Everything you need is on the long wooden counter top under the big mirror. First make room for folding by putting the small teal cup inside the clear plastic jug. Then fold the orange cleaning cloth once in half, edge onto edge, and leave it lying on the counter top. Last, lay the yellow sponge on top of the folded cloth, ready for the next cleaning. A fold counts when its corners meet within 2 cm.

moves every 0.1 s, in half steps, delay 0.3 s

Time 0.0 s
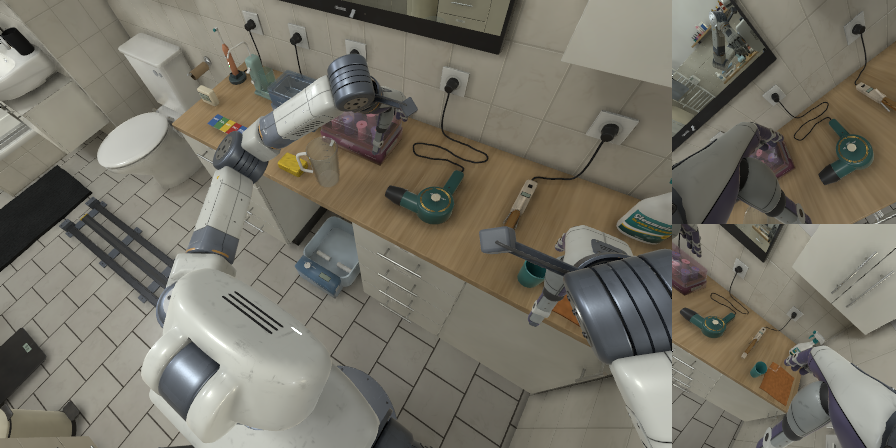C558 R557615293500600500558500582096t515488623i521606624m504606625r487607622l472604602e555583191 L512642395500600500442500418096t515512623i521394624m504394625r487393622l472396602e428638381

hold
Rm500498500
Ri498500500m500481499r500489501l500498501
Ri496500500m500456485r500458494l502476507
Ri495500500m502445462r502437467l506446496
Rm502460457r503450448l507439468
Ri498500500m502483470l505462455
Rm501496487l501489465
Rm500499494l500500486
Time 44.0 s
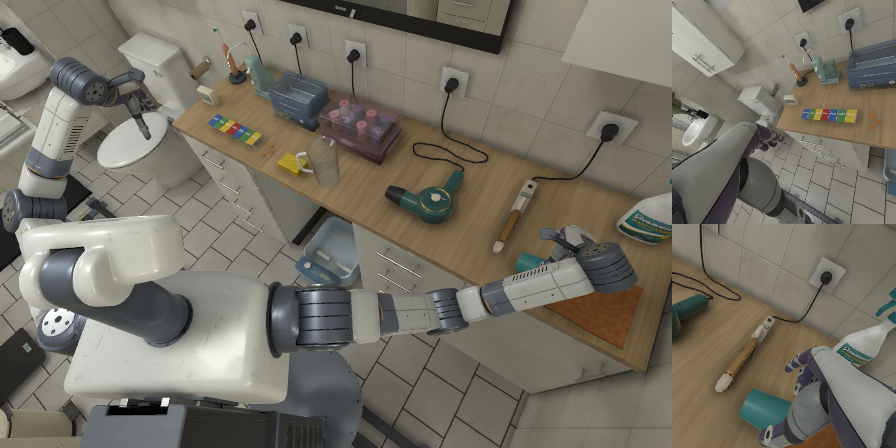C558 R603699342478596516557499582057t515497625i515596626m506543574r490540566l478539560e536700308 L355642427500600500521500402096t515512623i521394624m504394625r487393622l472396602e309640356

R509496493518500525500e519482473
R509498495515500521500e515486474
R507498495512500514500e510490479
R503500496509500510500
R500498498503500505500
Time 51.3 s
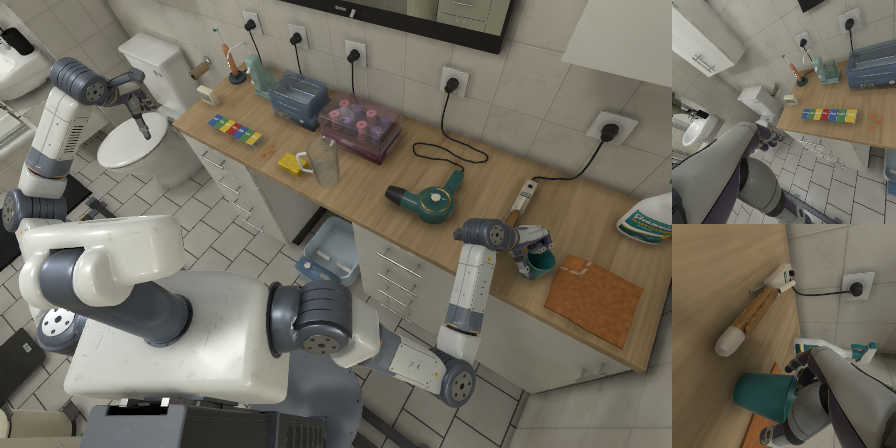C558 R601712343553571454566500576055t515498625i515595625m506543571r490540562l479540556e532704275 L356642427500600500521500402096t515512623i521394624m504394625r487393622l472396602e309640356

R495440507t500505500i500494500m500500501l501499502
R499440506505502507500t500511500i500488500r500500501
R505450507510502516500t500511500i501489500
R511460508516502525500t500511500i501489500
R517472507519504530500t500510500i500488500
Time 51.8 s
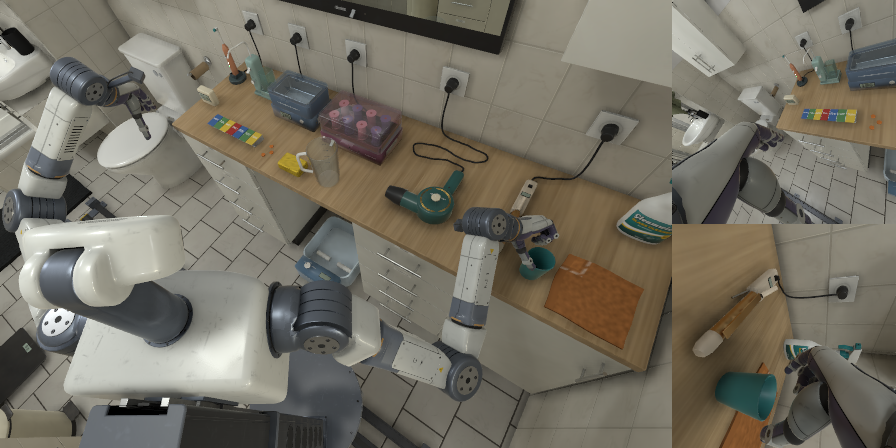C558 R600701344553572454566500576050t515502625i515591626m506543574r490540566l479539559e535702278 L355642427500600500521500402096t515512623i521394624m504394625r487393622l472396602e309640356

R521480506521504532500t500510500i500488500
R521484506523504532500t500509500i500495500
R521484506523504532500t500498500i500498500
R519486505521504530500t500503499i500493499m500500499r500500499l500500499
R518490503518504525500t500504500i500498500m499500500r500500501l500500501
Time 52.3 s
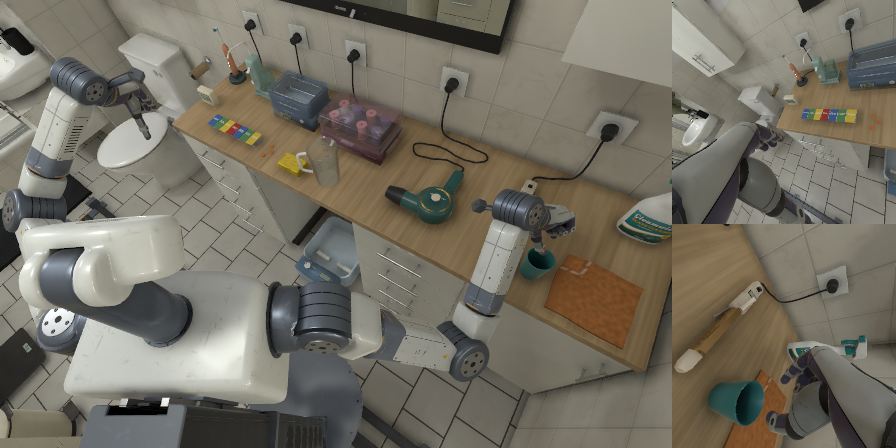C558 R602694346533588465567504574024t515519625i515572626m506544574r490540566l479539559e540699287 L356642427500600500521500402096t515512623i521394624m504394625r487393622l472396602e309640356

R516492503515504521500t500506499i500496499m500500499r500500499l500501500
R512494502511502516500t500502500i500502500m500500501r500500501l500500501
R508496501508502512500
hold
hold
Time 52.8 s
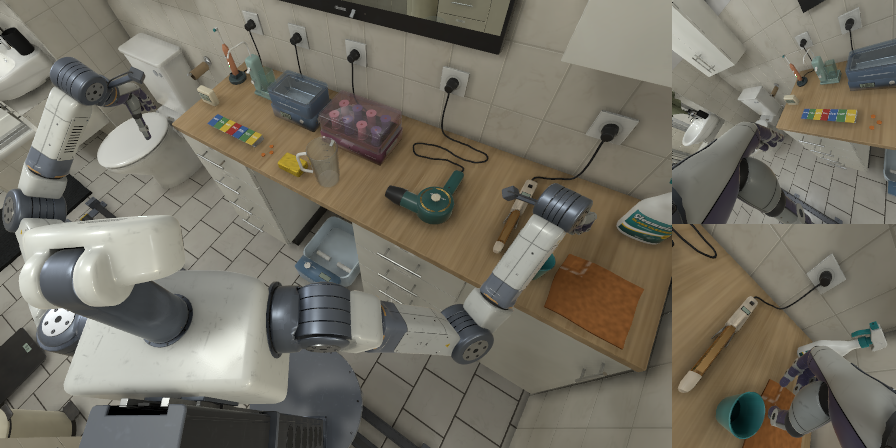C558 R606691348510597480568508573016t515524624i516567625m506544574r490540566l479539559e543695295 L356642427500600500521500402096t515512623i521394624m504394625r487393622l472396602e309640356

hold
hold
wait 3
R500516498
R501534496
R503552496
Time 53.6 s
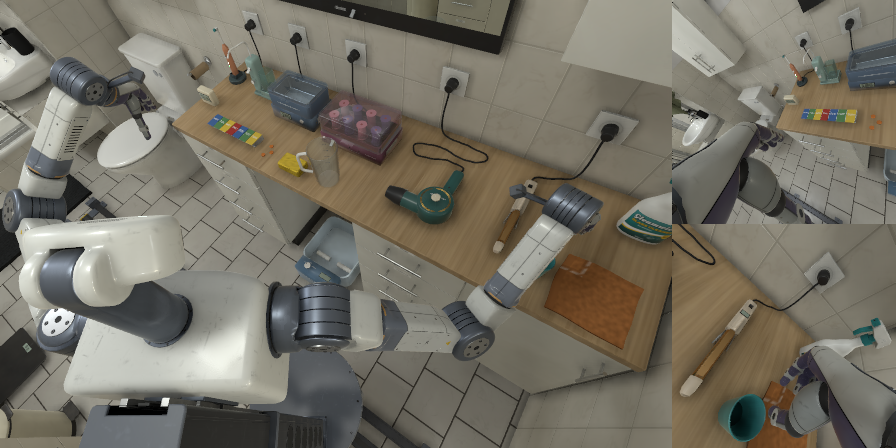C558 R607691348507598482568508572017t515524624i516569625m506544575r490540567l479539560e544694296 L356642427500600500521500402096t515512623i521394624m504394625r487393622l472396602e309640356

R503558496
R502560498
R500554498
R500544500
R500532500
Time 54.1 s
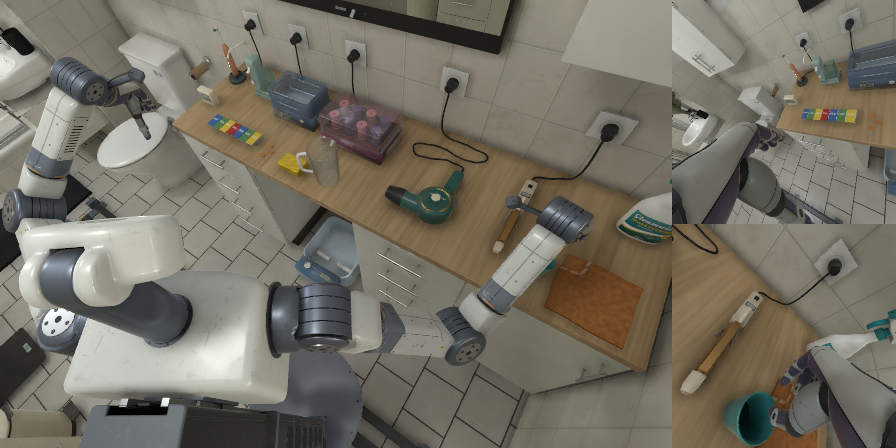C558 R607702348506598482568509572017t515524624i516569625m506544575r490540567l479539560e540698294 L356642427500600500521500402096t515512623i521394624m504394625r487393622l472396602e309640356

R500518500
hold
hold
Rt500504500i500496500
hold
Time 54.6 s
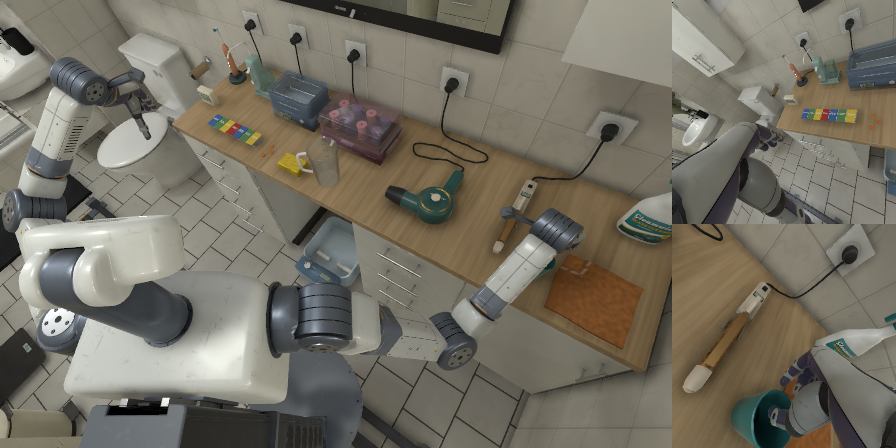C558 R607710347507598482568509572017t515524624i516569625m506544575r490540567l479539560e536703293 L356642427500600500521500402096t515512623i521394624m504394625r487393622l472396602e309640356

Rt500504500
Rt500504500i500496500
Rt500504500i500496500
Ri500496500
Rt500504500i500496500
Rt500504500i500496500
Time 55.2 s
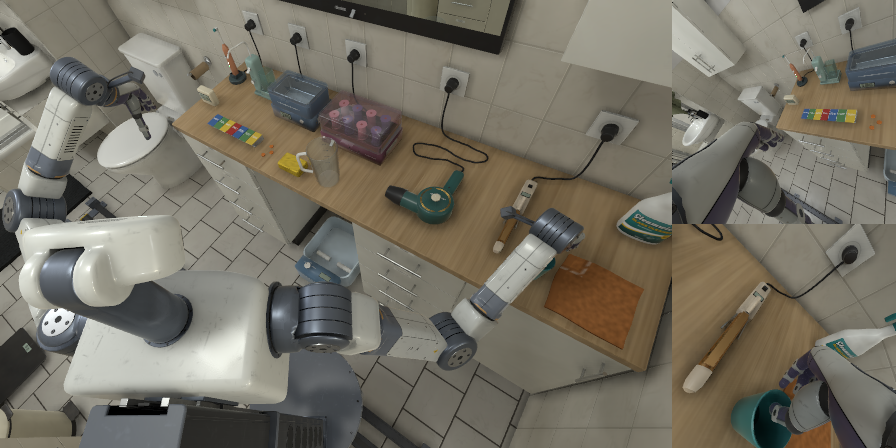C558 R607710347507598482568509572011t515529624i516565625m506544575r490540567l479539560e536703293 L356642427500600500521500402096t515512623i521394624m504394625r487393622l472396602e309640356

Ri500496500
Rt499504500i500495500
Rt499504500i500495500
Rt500504500i501495500
Rt500504500i501495500
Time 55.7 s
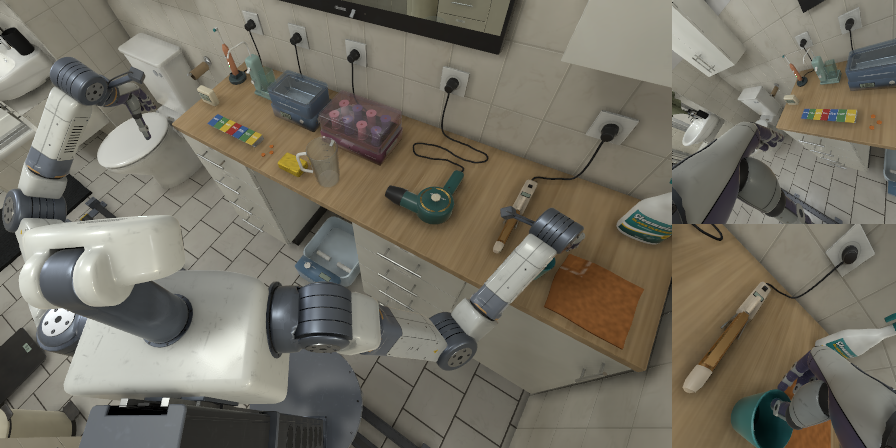C558 R607710347507598482568509572002t515534624i516559625m506544575r490540567l479539560e536703293 L356642427500600500521500402096t515512623i521394624m504394625r487393622l472396602e309640356

Rt500504500i500498500
R500502500t500503499i500496498m500500499r500500499l500500499
Rt501507497i501491496m500500497r500500497l501500498
Rt501509496l501500497
Rt501511496i501495497m500500497r500500497
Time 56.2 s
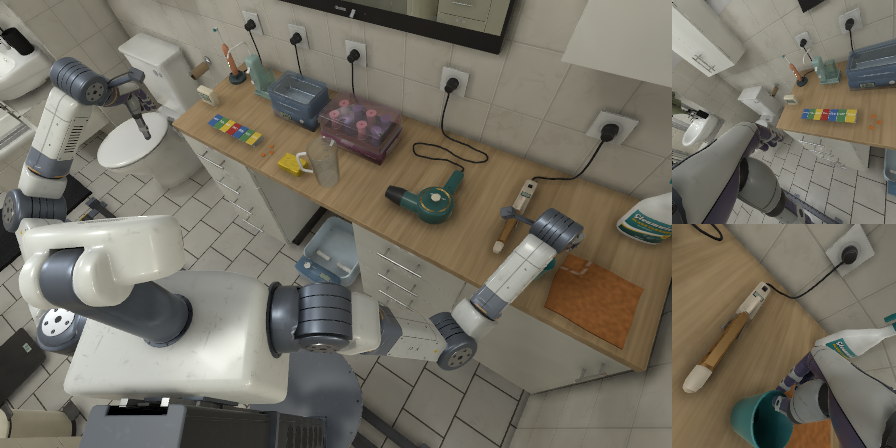C558 R607710347507598482568508572000t515538625i516554626m506544575r490540567l479539560e536703293 L355642427500600500521500402096t515512623i521394624m504394625r487393622l472396602e309639356

R500500500t502510497i501497498m500500497r500500497l501500497
R500494500i501497498m500500497r500500497
R500488500
R500476500i500497498m500500497r500500497l500500498
R500466500
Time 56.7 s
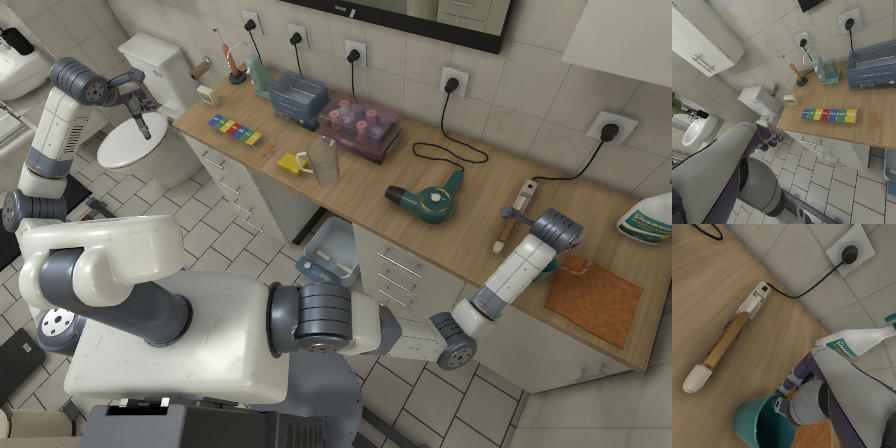C558 R607710347507598482568508572000t515537624i517550625m506544571r490540563l479539557e536703293 L355642427500600500521500402096t515512623i521394624m504394625r487393622l472396602e309640356

R500454500i500497498m500500497r500501497l500500498
R500446500
R500436500i501497498m500500497l500501499
R500436500i501498498m500501498r499501498l500501499
R500440500
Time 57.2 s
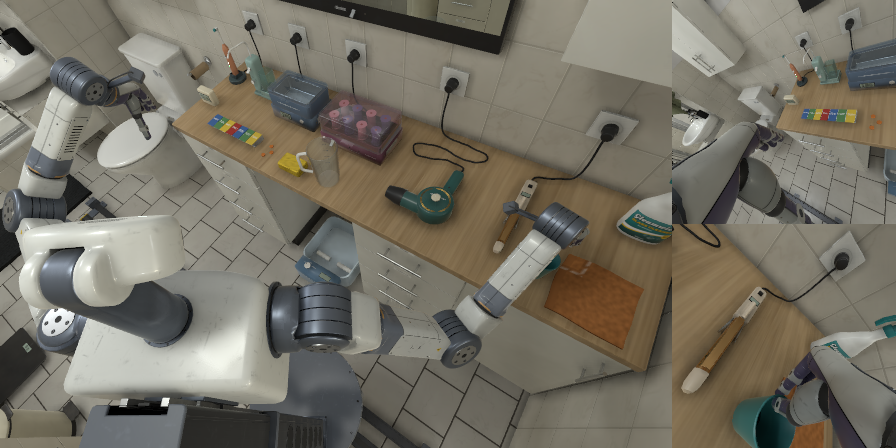C558 R607704347507598482568509572000t515537625i517550625m506544566r491540559l479539553e538700294 L356642427500600500521500402096t515512623i521394624m504394625r487393622l472396602e309640356

R500448500e524468502
R500462500i500497498m500501499r500502499l500501499
R500476500
R500488500
hold
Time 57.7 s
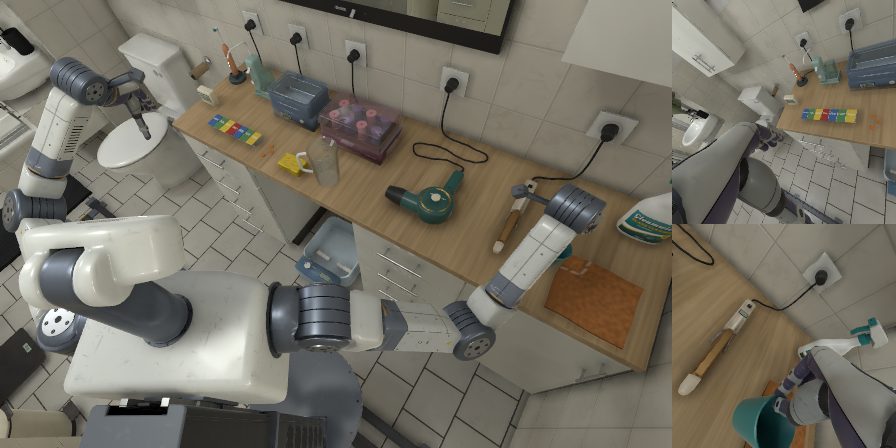C558 R607689347507598482568508572000t515537625i517550625m506545563r490541556l479540552e545693296 L355642427500600500521500402096t515512623i521394624m504394625r487393622l472396602e309639356

hold
R488498510502496498500
R472496522507494497500
R454494535511490494500
R438492544515488492500
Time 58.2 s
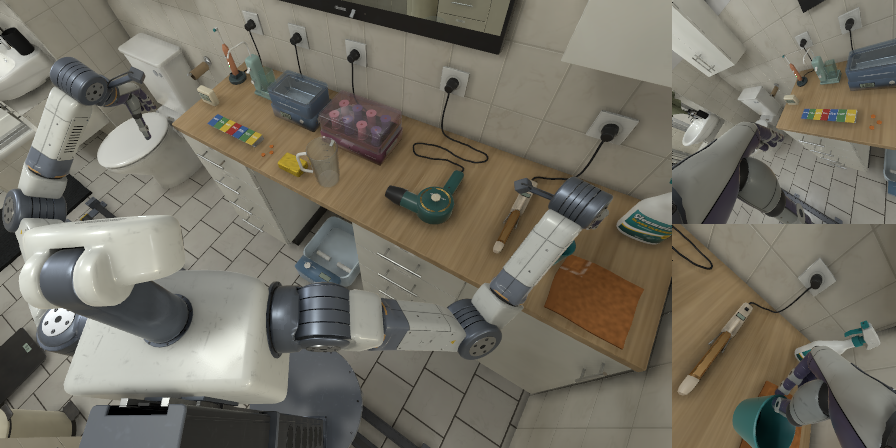C558 R607685348507598482568508573000t515537625i517550625m506545563r490543556l478541551e546690296 L356642427500600500521500402096t515512623i521394624m504394625r487393622l472396602e309639356

R424490556520484491500t503511497i501498499l500501500
R416488563522482491500
R412488566524482492500
R411488568524482492500
R411490568524482492500
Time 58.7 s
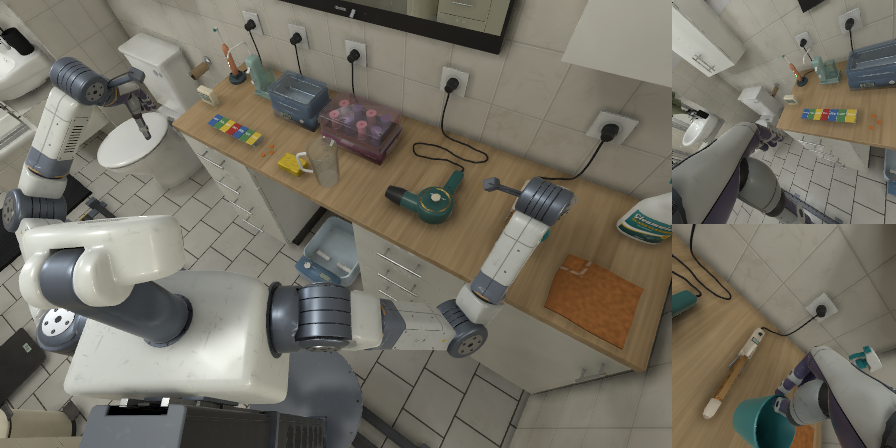C558 R595684357513599494562497579000t515537625i517550625m506545563r490543556l478541551e541697298 L356642427500600500521500402096t515512623i521394624m504394625r487393622l472396602e309639356

R409490568524480490500
R409490568524480490500
R409490568524480490500
R412490566522482491500
R412490566519482493500
